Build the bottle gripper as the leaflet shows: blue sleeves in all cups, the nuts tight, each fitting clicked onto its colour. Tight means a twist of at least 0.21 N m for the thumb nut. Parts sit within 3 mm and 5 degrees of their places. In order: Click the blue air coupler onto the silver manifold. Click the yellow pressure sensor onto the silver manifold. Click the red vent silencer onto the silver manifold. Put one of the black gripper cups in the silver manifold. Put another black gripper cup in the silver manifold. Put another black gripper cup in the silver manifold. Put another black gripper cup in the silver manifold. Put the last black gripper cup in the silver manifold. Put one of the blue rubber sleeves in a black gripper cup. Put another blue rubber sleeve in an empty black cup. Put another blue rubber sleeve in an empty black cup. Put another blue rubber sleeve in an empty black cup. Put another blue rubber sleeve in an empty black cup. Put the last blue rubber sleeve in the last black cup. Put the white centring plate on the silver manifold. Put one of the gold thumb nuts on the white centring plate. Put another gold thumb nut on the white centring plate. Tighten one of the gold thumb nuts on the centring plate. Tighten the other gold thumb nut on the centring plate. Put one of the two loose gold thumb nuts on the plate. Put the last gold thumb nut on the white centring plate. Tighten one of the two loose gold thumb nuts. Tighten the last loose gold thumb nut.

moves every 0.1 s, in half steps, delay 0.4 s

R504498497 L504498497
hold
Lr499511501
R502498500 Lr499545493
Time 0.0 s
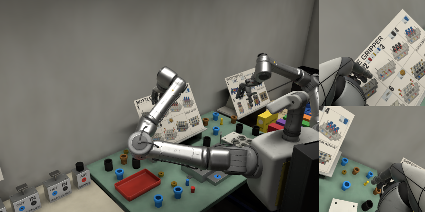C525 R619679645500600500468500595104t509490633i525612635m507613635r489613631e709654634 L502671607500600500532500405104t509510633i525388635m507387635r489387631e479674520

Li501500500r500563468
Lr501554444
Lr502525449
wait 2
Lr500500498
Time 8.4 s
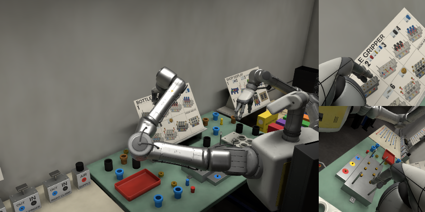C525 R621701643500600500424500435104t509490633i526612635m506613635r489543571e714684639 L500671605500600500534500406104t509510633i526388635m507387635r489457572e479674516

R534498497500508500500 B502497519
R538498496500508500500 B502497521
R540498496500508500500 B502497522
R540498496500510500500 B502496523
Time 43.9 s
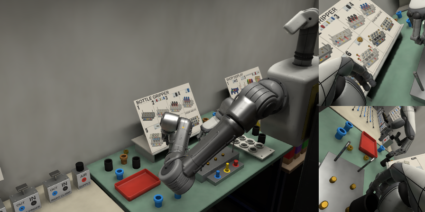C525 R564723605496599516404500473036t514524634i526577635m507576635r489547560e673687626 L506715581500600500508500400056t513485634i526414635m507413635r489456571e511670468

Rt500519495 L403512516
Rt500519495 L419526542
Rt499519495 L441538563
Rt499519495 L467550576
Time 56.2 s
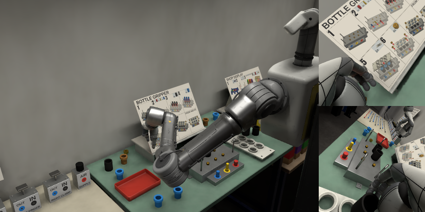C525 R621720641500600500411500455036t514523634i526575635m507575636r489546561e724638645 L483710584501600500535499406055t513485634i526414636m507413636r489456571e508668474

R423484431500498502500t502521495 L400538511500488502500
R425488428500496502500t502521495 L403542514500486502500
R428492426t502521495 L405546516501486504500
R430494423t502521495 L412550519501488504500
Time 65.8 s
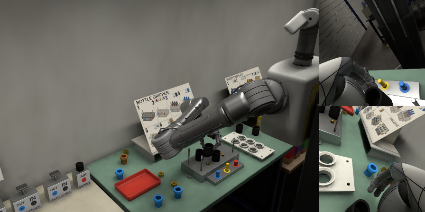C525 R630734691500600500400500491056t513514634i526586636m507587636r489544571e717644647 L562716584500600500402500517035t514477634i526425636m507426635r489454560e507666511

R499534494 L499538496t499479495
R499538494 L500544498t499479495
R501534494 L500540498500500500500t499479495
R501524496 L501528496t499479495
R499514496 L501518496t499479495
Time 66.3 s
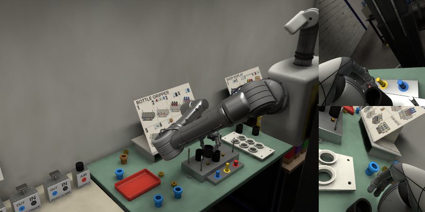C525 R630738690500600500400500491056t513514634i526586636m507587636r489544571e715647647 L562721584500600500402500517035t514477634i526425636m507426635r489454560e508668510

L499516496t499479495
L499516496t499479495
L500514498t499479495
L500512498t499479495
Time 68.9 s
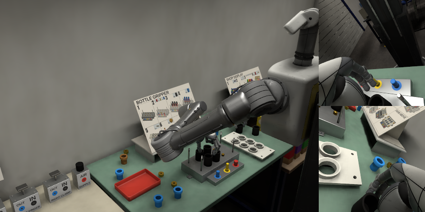C525 R630743690500600500400500491036t514523634i526575636m507576636r489544568e714650646 L556718577499600500402499519054t513484634i525414636m507414636r489456569e503663501

R449444427500510500500t501521495r500501497 L427520420498496500500
R444442421500508502500t501521495r500501497 L432532421498496500500
R444442419498508502500t501521495r500501498 L434542425498496500500
R443446417498510500500t501521495r500501498 L439552430498494500500
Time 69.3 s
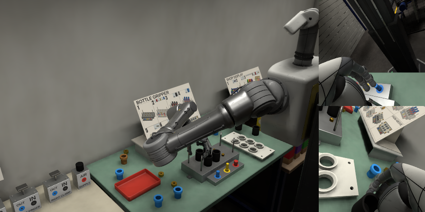C525 R625734684500600500400500496036t514523634i526575635m506575635r489544565e718645646 L541715560500600501401500515053t513484634i525414636m507414636r489456571e498655481

R441448418500510500500t501521495r500501499 L449556443
R441450418500508500500t501521495r500501499 L466556461500496502500
R441454418498508500500t501521495 L482544476500496502500
R441456418498508502500t501521495 L494522489
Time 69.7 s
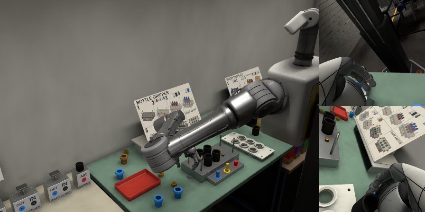C525 R613722667500600500400500503036t514523634i526575635m506575635r489545561e719648644 L526723544501600500401501512053t513484634i525414636m507414636r489456571e499650466

R441458416500508502500t500521495m501490497 L500504498
R441460414500510500500t500521495
R438468412500510500500t500521495
R436478410500508500500t500521495
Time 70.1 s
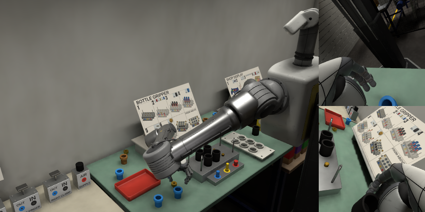C525 R600712649501600500400501510036t514523634i526575635m506575635r489546560e712658642 L519733536501600500400501509053t513484634i525414636m507414636r489456571e501652462

R438496412500508500500t500521495
R446524421500508500500t500521495
R458548437500508500500t500521495
R478558463500508500500t500521495
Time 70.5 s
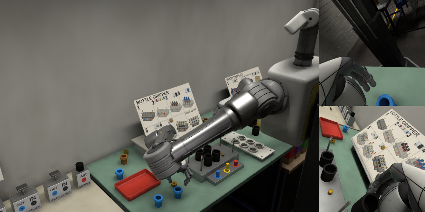C525 R587704631500600500401500517036t514523634i526575635m507575635r489546560e695670640 L519734537500600500400500509053t513484634i525414636m507414636r489456571e501652462

R493550483500508500500t500521495 L504498499
R501526496t500521495
Rt500521495
Rt500521495
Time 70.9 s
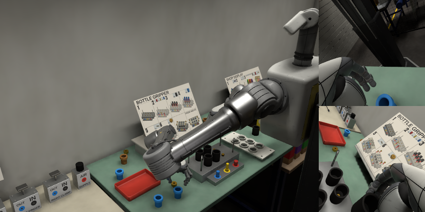C525 R576711616501600500403501523036t514523634i526575635m507575635r489546560e683682631 L519734536500600500400500509053t513484634i525414636m507414636r489456571e501652462

Rt500521495
Rt500521495
Rt500521495
R504498501t500521495 L504498501
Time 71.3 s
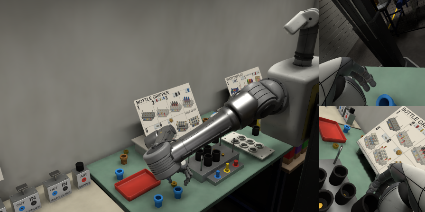C525 R575716615501600500403501526036t514523634i526575635m507575635r489546560e683684629 L519734536500600500400500509053t513484634i525414636m507414636r489456571e501652462

R506498501t500521495 L506498501
Rt500521495
Rt500521495
Rt500521495
R502500500t500521495
R502514500t500521495
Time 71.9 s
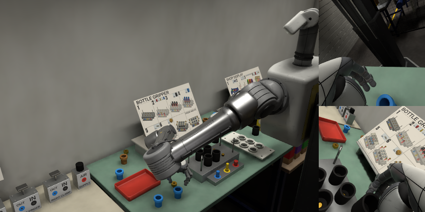C525 R576716615501600500403501526036t514523634i526575635m507575635r489546560e684684629 L520734537500600500400500509053t513484634i525414636m507414636r489456571e501652462

R504532499t500521495
R504542499t500521495i499489498m499490497
R504544499500500502500t500521495
R502536500t500521495
R502524500t500521495
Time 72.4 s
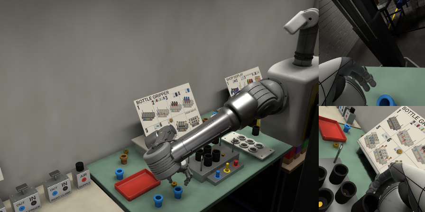C525 R576719615501600500403501526036t514523634i526575635m507575635r489546560e685685628 L519734537500600500400500509053t513484634i525414636m507414636r489456571e501652462

R504516497t499521495
R504516497t499521495 L502498500
R502514500t499521495
R502512500t499521495
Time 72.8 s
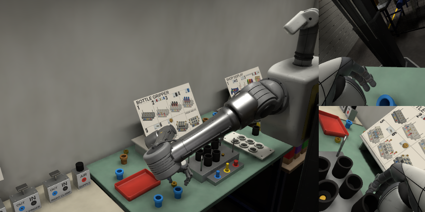C525 R576727615500600500403500526036t514523634i526575636m506575635r489546560e686687624 L520734537500600500400500509053t513484634i525414636m507414636r489456571e501652462

R502510500t499521495
R504508499t499521495
R504504499t499521495
Rt499521495
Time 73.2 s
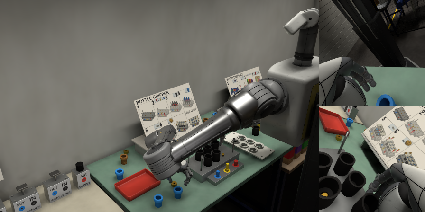C525 R576731615500600500403500526036t514523634i526575636m506575635r489546560e687688623 L519734537500600500400500509053t513484634i525414636m507414636r489456571e501652462

Rt499521495
Rt499521495
Rt499518496i498491498m500491498
Rt500508499i499496499m500496499
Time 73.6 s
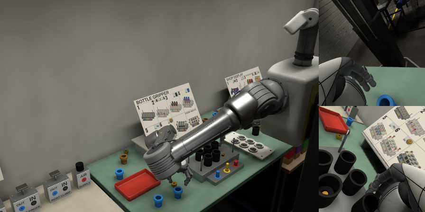C525 R576732615500600500403500526036t514523634i526575636m506575636r489546560e687688623 L519734537500600500400500509053t513484634i525414636m507414636r489456571e501652462

R504498499500502500500t500499500i501500500m500501500
R504498499500504500500i500501500
Ri500501500
R502500498500502500500t500499500m500501500
R502498500500504500500t500498500i500502500m500502500
R502480500t499494500i500507500m500507500r500499502e494494511
R504458501500502500500t499492500i499510500m500510500r500499506
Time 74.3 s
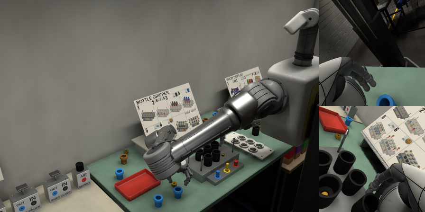C525 R576732615500600500404500528040t514521634i527577636m506577636r489546560e687689622 L519734537500600500400500509053t513484634i525414636m507414636r489456571e501652462

R516448524500504500500t499495500m500508500r500499507
R532450552500506500500t500499500m500503500r500499506
R547460574500508500500r500499505
R559476584500508500500r500498504
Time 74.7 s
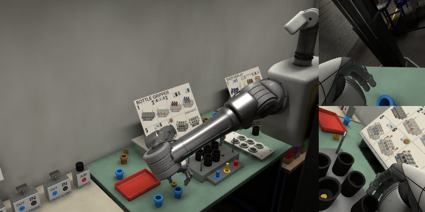C525 R576728615500600500404500530051t513516634i526583636m506583636r489545562e686688623 L519734537500600500400500509053t513484634i525414636m507414636r489456571e501652462

R568488587500508500500r500499503
R571494584500508500500
R575498582500508500500e571446518
R577502580500508500500e571446514
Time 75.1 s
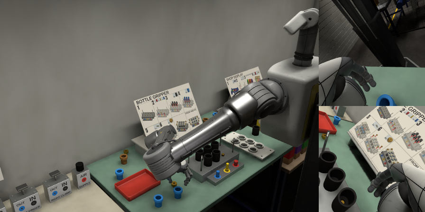C525 R585720630500600500406500535056t513515634i526587636m506587636r489544570e696681630 L519734537500600500400500509053t513484634i525414636m507414636r489456571e501652462

R580504577500508500500e570448506
R584508573502510500500e567450500
R587508570502510500500e562448497
R589510566500508500500
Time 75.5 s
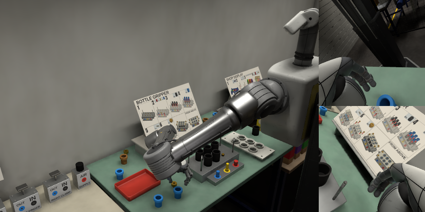C525 R600719648500600500408500540056t513515634i526587636m506587636r489543571e712669634 L520734537500600500400500509053t513484634i525414636m507414636r489456571e501652462

R590512561500508500500
R592514559500508500500
R593516555502508500500
R594518551502510500500
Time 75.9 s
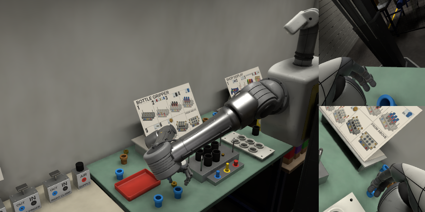C525 R618721663500600500411500546056t513515634i526587636m506587636r489543571e727658633 L520734537500600500400500509053t513484634i525414636m507414636r489456571e501652462

R594524547500510500500
R591528539500508500500
R575532529502508498500
R553536516502508498500
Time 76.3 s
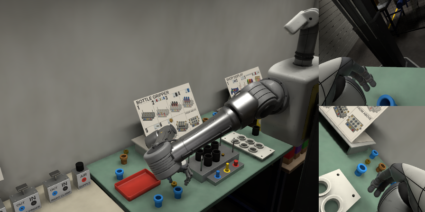C525 R638725675500600500414500551056t513515634i526587636m506587636r489543571e738647630 L520734537500600500400500509053t513484634i525414636m507414636r489456571e501652462

R527526506500506500500
R510510501
hold
hold
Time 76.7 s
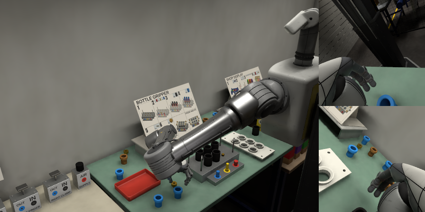C525 R654732682500600500417500556056t513515634i526587636m506587636r489543571e743644626 L520733537500600500400500509053t513484634i525414636m507414636r489456571e501652462

hold
hold
R500498498
R497498496
hold
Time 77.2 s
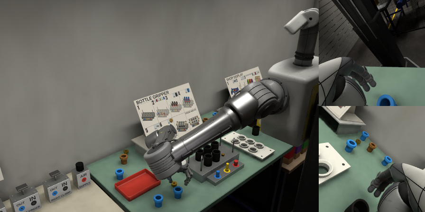C525 R655734683500600500418500557056t513515634i526587636m506587636r489543571e743645626 L520734537500600500400500509053t513484634i525414636m507414636r489456571e501652463

hold
hold
R499514496
R499532496
R499538496
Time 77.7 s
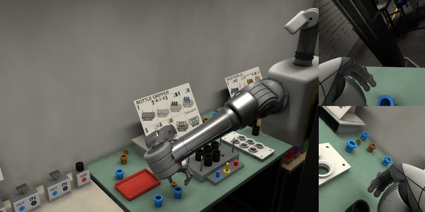C525 R655734683500600500418500557056t513515634i526587636m506587636r489543571e743645626 L520734537500600500400500509053t513484634i525414636m507414636r489456571e501652462

R499536496
R499528496
R502518498
hold
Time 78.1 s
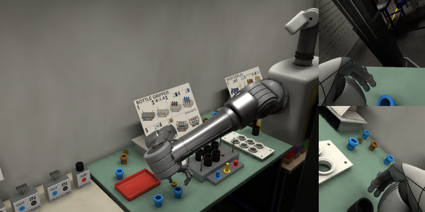C525 R655739682500600500418500557056t513515634i526587636m506587636r489543571e741649625 L520734537500600500400500509053t513484634i525414636m507414636r489456571e501652462

R500500498
hold
hold
Rt500502500i500498500m500497500
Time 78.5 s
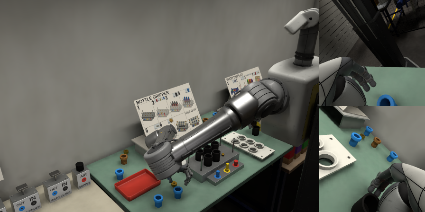C525 R655744682500600500418500557056t513515634i526587636m506587636r489543571e740653624 L520734537500600500400500509053t513484634i525414636m507414636r489456571e501652462

Rt501505500i500495500m500494500
Ri500495500
Rt501504500i500494500m500494500
Rt501504500i500494500m500494500
Rt501504500i500494499m500494499
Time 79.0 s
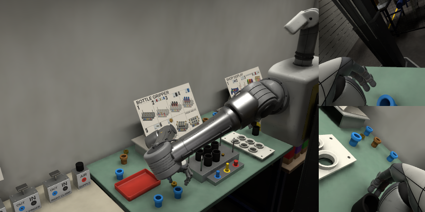C525 R655744682500600500418500557052t513517634i526585636m506584636r489543571e740653624 L520734537500600500400500509053t513484634i525414636m507414636r489456571e501652462

Rt501504500i500493499m500494499
Rt500499500i500494500m500499500
Rt500505499i500499500m500498499
Rt501513497i499497499m500495498r500500497
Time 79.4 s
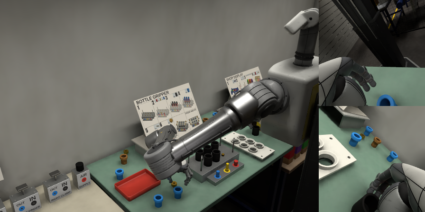C525 R655744682500600500418500557040t514521634i526577636m506577636r489543571e740653624 L520734537500600500400500509053t513484634i525414636m507414636r489456571e501652462

Rt502522496i499494498m500491497
Rt502521496i499491498r500500497
R502496498t501520496i499489498m500489497r500500497
R502484498t501519496r500500497
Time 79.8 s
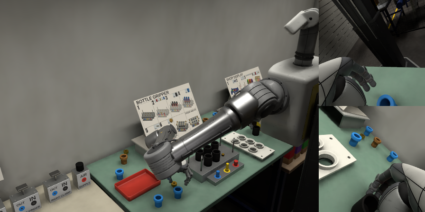C525 R655744682500600500418500557038t514522634i526576636m506575635r489544571e740653624 L520734537500600500400500509053t513484634i525414636m507414636r489456571e501652462

R498470498500498500500t501519495r500500497
R487458492500494500500t501520495r500501497
R473450484500490500500t501520495r500501497
R453446473500488500500t501520495r500501497
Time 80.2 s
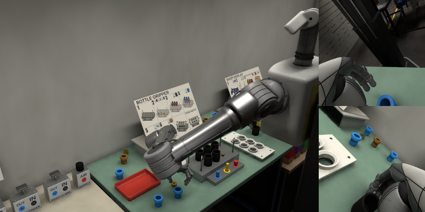C525 R655743682500600500418500557036t514523634i526576636m507575635r489544566e740652624 L520734537500600500400500509053t513484634i525414636m507414636r489456571e501652462

R435444459500486500500t501520495r500501497
R426448448500486500500t501520495
R423452443500488500500t501520495r500501499
R422458439500488500500t501520495r500501499
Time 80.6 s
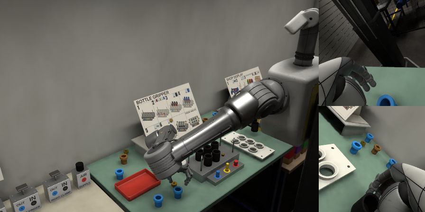C525 R649733679500600500415500552036t514523634i526575636m507575635r489545563e741647627 L520734537500600500400500509053t513484634i525414636m507414636r489456571e501652462

R424462435500486500500t501520495
R425468432498486500500t501520495
R427472430498488500500t501520495
R428474426498488502500t501520495
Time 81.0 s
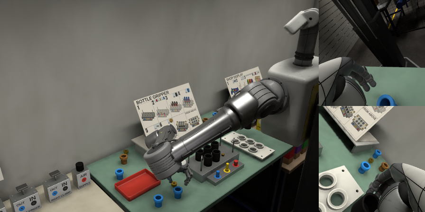C525 R632723667500600501410500544036t514523634i526575636m507575636r489546561e736649630 L520734537500600500400500509053t513484634i525414636m507414636r489456571e501652463

R430476421500488502500t501520495
R433480419500486500500t501520495
R437484416500486500500t501520495e439542511
R439488414498488500500t501520495
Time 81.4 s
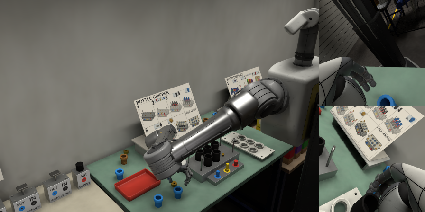C525 R616717653500600500406500535036t514523634i526575636m507575636r489546560e727657633 L520734537500600500400500509053t513484634i525414636m507414636r489456571e501652462

R441490414498488500500t501520495
R444492411500486500500t501520495
R448496409500486500500t501520495
R454502408498488502500t501520495
